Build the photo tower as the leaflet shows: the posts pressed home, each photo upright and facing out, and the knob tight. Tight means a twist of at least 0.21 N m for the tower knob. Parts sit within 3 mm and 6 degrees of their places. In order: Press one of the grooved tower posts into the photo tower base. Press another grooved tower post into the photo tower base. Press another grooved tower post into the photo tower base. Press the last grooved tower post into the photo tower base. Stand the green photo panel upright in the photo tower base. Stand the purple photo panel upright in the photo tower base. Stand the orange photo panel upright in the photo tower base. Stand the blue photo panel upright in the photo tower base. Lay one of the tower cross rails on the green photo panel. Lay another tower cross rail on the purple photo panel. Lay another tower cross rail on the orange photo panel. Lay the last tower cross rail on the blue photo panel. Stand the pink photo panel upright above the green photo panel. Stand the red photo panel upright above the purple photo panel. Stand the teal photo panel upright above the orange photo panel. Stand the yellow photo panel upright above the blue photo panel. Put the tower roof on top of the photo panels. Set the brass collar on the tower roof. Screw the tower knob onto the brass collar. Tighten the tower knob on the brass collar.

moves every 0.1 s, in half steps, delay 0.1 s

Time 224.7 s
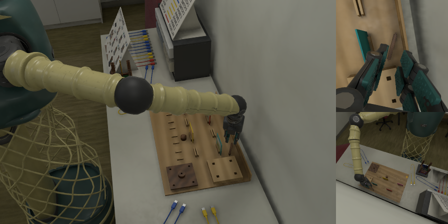C544 R560781500505599517595501470018e469661440

R499548504500498500500
R498546502
R500544500
R500542502e502530509
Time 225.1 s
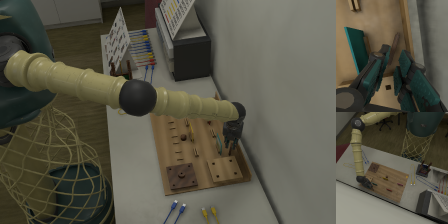C544 R560792500504599516596501471018e470667443

R500536502e503530507
R498528500
R498520500
R498514500
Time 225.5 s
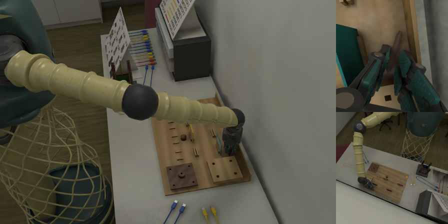C544 R560799500504599516596501471018e471672444

R498506500
hold
hold
hold
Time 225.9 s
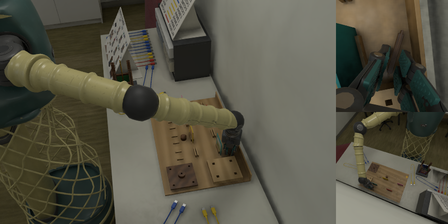C544 R559801500504599516596501471018e471673445

R500498502500500500482
hold
hold
hold
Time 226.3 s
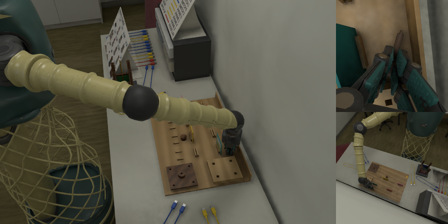C544 R560801500504599516596501471008e471673445

R500496502
R500488502
R500478502
R500468500
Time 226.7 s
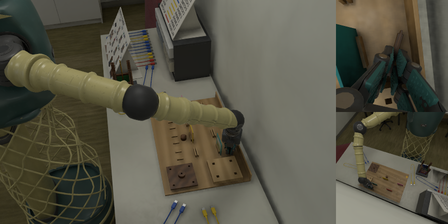C544 R560799500504599516596501471008e471671444

R500466500
R498474502
R497486503
hold
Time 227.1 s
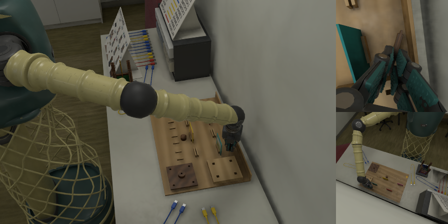C544 R560793500504599517596501471008e470667443

hold
hold
hold
R498488500
R498474502
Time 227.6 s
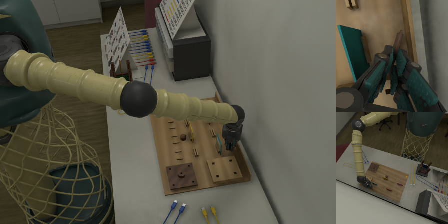C544 R559792500504599516596501471008e470667442

R497450503e493472486
R492430506e488460479
R479422520500496500500e485450476
R463428537500492500500e488448483
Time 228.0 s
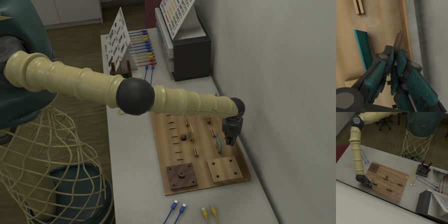C544 R557779502505598517596500472008e468658438

R444456555500488502500e490456491
R433482567500486502500e496468501
R428498572500486500500e501480506
R426502571500486502500
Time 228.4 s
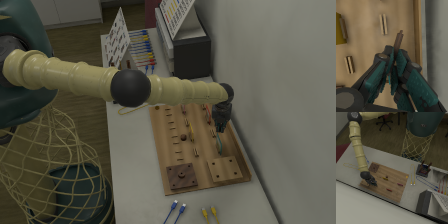C544 R546773513504599517598500480008e467652437

R428510565500486502500
R435524559500488500500
R455548545502492500500e513516524
R472572531502494502500e517538526
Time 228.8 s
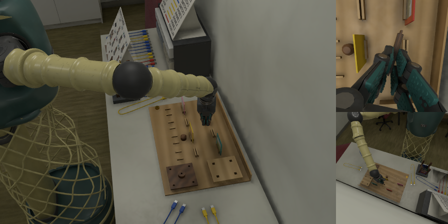C544 R530779528502599517599500490008e469649443

R491588514e519556527
R501588504e517556526
R502568502e510540519
R498546502e507528514
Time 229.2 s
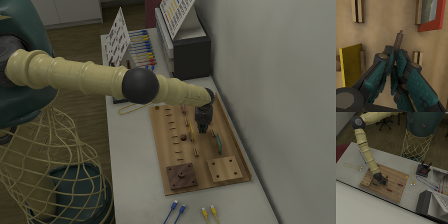C544 R529796530500599517600502492008e472658448

R500526502e504516509
R498518500e503516505
R500508500
hold
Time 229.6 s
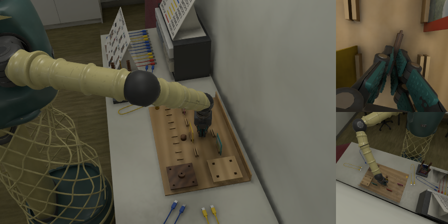C544 R529801530501599517600501491008e473663450

hold
R500508500500500500514
hold
hold
hold
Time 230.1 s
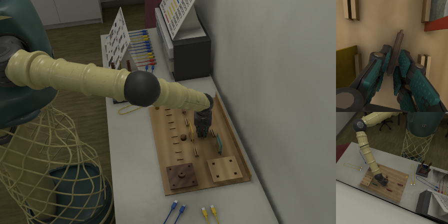C544 R529801530501599517600501491022e473663450

R502502502498500500500
R501500504494500501500
R500500510487500501500
R500500516481500502500
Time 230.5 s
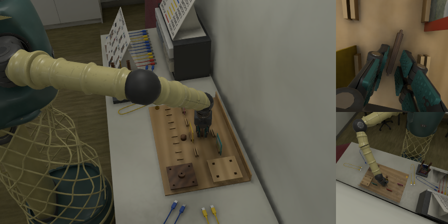C544 R529801530501599513600501491022e475662455

R502500519479500501500
R501502513484500500500
R501502506492500500500
hold
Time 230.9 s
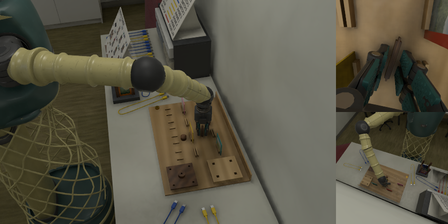C544 R529802533500600501600500491022e477660465

R500500500498500500500
R500500502498500500478
hold
hold
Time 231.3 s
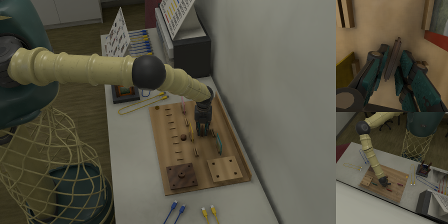C544 R530802533500600499600500491014e477659466

R498498500
hold
R498492500
R498484502
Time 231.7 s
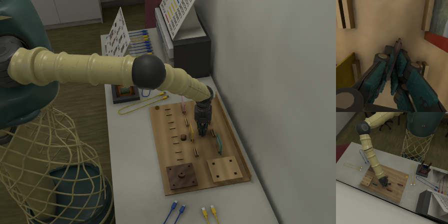C544 R529802533500600499600500491008e477659466

R497474503
R497468503e495482487
R498472502
R498482502
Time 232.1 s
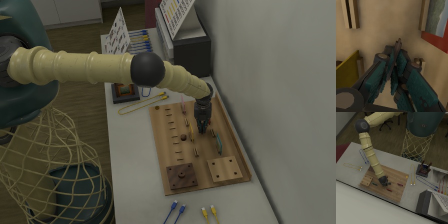C544 R529796533500600499600500491008e477655463

R500490502
hold
hold
hold
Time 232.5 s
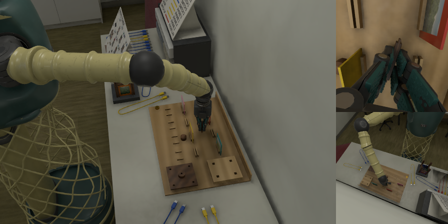C544 R529795534500600499600500491008e476654463

hold
hold
R500500500
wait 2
R500500500
hold
R498498500
R498486502
R500470502
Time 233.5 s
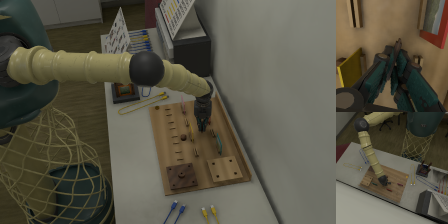C544 R529794533500600500600500491008e476654463

R498444502
R496424499e487454476
R498410502e484452472
R493412505e483452476
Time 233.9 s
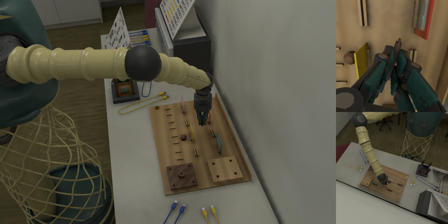C544 R528779533500600500600500491008e474644458

R483424512502498502500
R470440522502496502500
R451452536500496500500
R432462546502496500500e491462504
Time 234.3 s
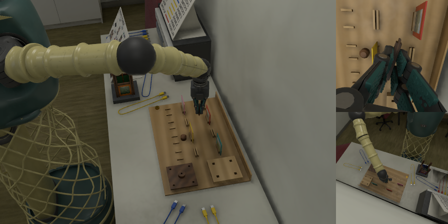C544 R522765538500600501600500493008e471634456

R419464551502494500500e491466504
R412464554502494500500e491464510
R413464558502494500500e494462519
R419462559503494503500
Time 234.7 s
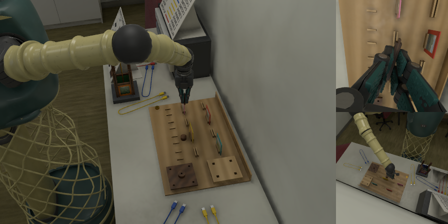C544 R503757549501600502600499497008e469626459

R419464559503494503500
R416466561502494500500e496466534
R412468564502494500500e497470538
R411468566504494501500e496470542
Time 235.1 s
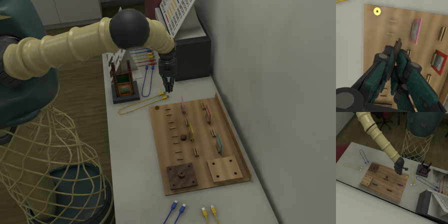C544 R485749562501600504600499502008e468618466

R410472562503494503500e496470544
R411472556503494503500e496472544
R413468556504494501500e494470546
R417466559502494500500e495474550
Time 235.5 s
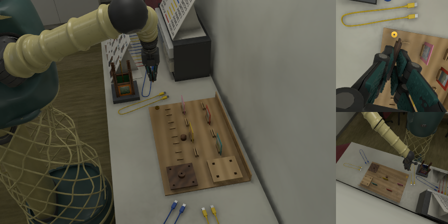C544 R466743575500600506600500506008e466610477

R416464561502494500500
R417464559503494503500
R413462558503494503500e488470555
R412462560504494501500e487472558
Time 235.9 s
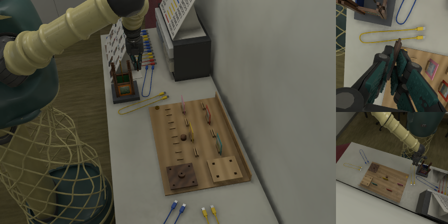C544 R449736586499600508599500510008e464605486

R414464560504492501500e483472564
R417468559e483476564
R417476559502494502500e485482566
R419486557504494501500e486486571
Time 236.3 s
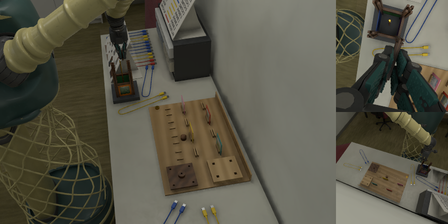C544 R430728599499600509599500515008e461598500

R431508552504494501500e489498573
R445532543e495512575
R463552528502496502500e501522566
R480564516e506530557
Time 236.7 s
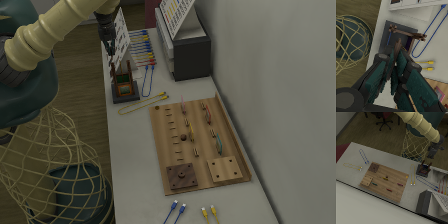C544 R415734610498599511598500519008e458599521

R490578506502500500500e509538551
R496582501e509542549
R498562502e508534537
R500538502e505520524
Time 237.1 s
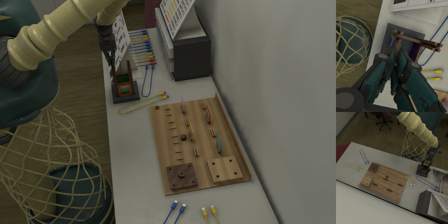C544 R414750611497599512598501519008e460607531

R498516500e502508511
hold
hold
hold
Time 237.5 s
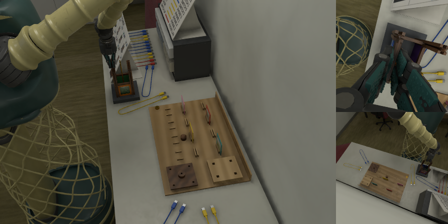C544 R414752611497599512598500519008e460608533

R502510498
R502518498500498500500
R502520498
R502518498
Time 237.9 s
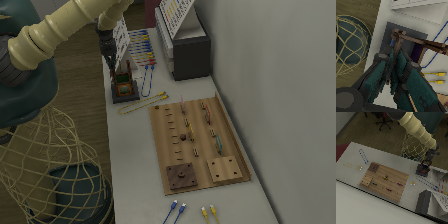C544 R414755611497599512598500520008e460610534

R500514498
R500508498
R500506498497500497500
R500504500495500497500
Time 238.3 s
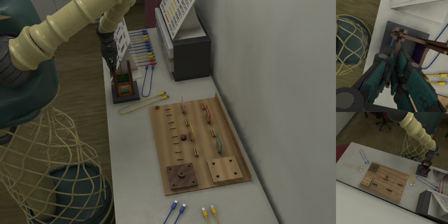C544 R414757610497599511598500520008e461611535

R500504502490500498500
R499504504486500497500
R499502504486500497500
R500502502490500498500
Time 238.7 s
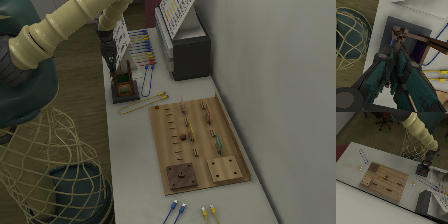C544 R414758610500600503598500520008e459611539

hold
R500500500498500500500
hold
hold
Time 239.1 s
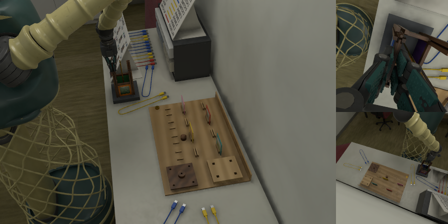C544 R414758611500600500598500520008e458611542

R502510500e506512501
R502524500
R504542501501500496500
R503554503502500492500e493524541
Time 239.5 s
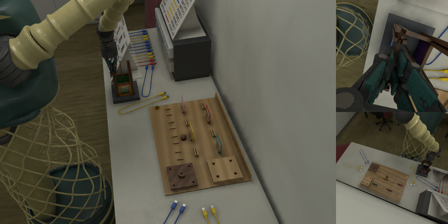C544 R414763610501600500598500520008e458615545

R502558502502500492500e492530543
R502558502502500492500e495532540
R502548500
R502536500
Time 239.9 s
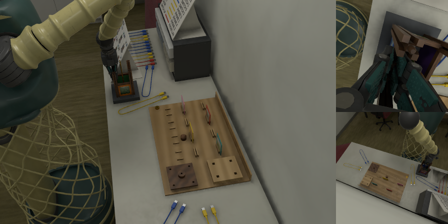C544 R414775611505600500598495520008e457622553

R502526500
R502522500
hold
hold
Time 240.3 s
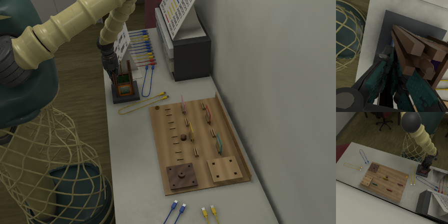C544 R414779611505600501598495520008e457625555

hold
R502502500500500500514
hold
hold
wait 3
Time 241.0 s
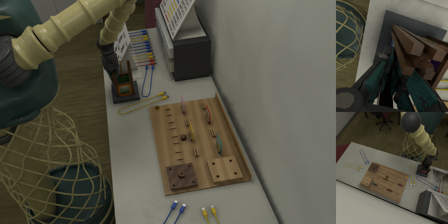C544 R414779611505600501598495520020e457625555

hold
hold
R498492502
R498480502
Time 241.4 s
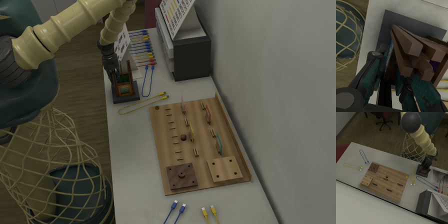C544 R414779611505600501598495520022e457624555

R498460500
R499436496e495452468
R499414496e494438455
R499400496e492430447
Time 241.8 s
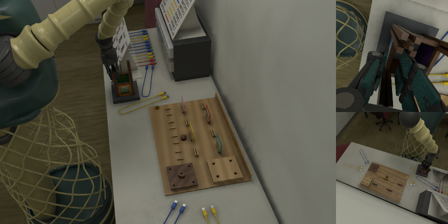C544 R414768611505600501598495520022e456618551

R500392500e489430442
R501392506e489436442
R503402507500500500518e490446444
R506416501e494458447
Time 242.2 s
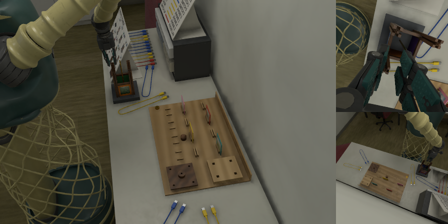C544 R414742611506600501598494520025e453600536

R516432493
R532442485
R552458477500500502500
R572478471e526510424
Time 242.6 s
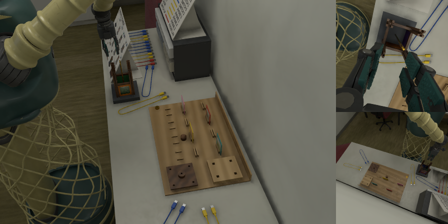C544 R421730608505600501598495520040e454594523

R586502464500500502500e533526428
R591526459e533532436
R594540458498502502500e533538446
R591546461498502502500e532544452
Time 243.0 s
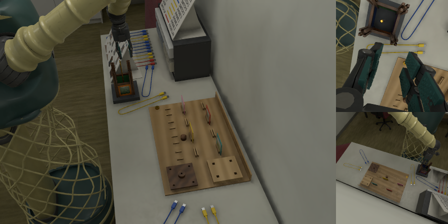C544 R441734600503600501598497519040e461601508

R591546461
R589544461500500500500
R591540461e523540454
R593540462500502500500e523544454
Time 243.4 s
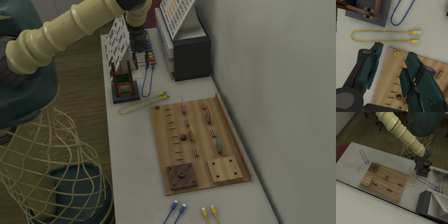C544 R461743591502600500598498519040e467610497

R592540464e520542459
R592542466500500500500e518544465
R590542465500500500500e517544469
R586540464e516546473
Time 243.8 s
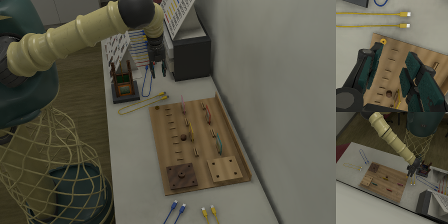C544 R481753583501600500598499518040e472620489

R586538464500502500500e514544473
R586538464e514544476
R577540468500500500500e512542482
R558544478e512540494
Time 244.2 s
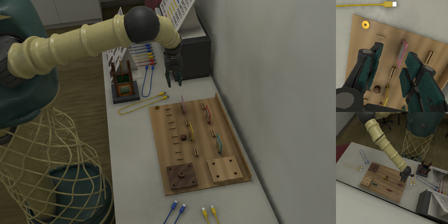C544 R500761576500600500598500518040e475630483

R538550488e511540505
R520556494e511540513
R509554498e509534514
R504542501500500500500e507526514
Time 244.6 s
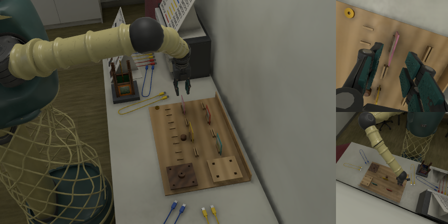C544 R506772574500600500598500518040e477637484

R502522500e504514509
R498508502e502506502
hold
hold
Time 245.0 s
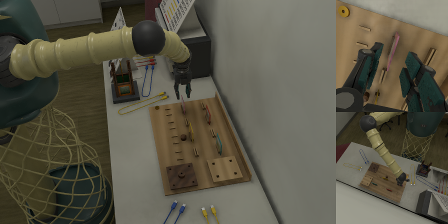C544 R506776574499600500598501518040e478641486

hold
R500512500
R500526500
R500538502
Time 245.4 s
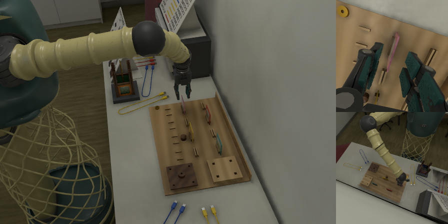C544 R506779574499600500598501518040e478643487

R502540502498502498500
R500534502e505524513
R500522502500500500500e503520503
R500510500
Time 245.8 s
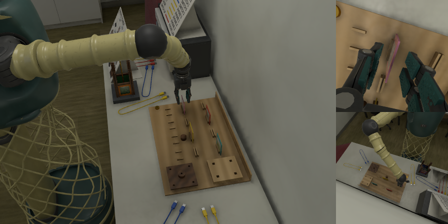C544 R506786574500600499599500517040e479647489

hold
hold
R500500500500500500460
hold
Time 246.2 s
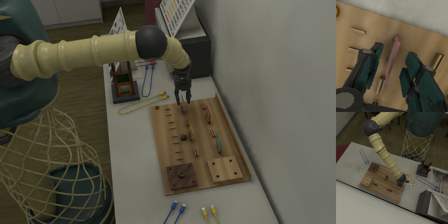C544 R506787574500600499598500517040e479648490

hold
hold
hold
hold
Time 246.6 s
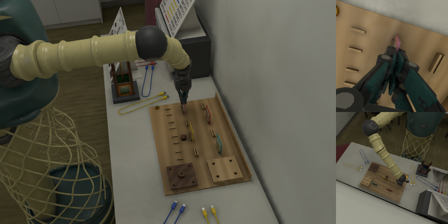C544 R506787574500600499598500517002e479648489

hold
R500492500
R500484500
R500474500
R498468500
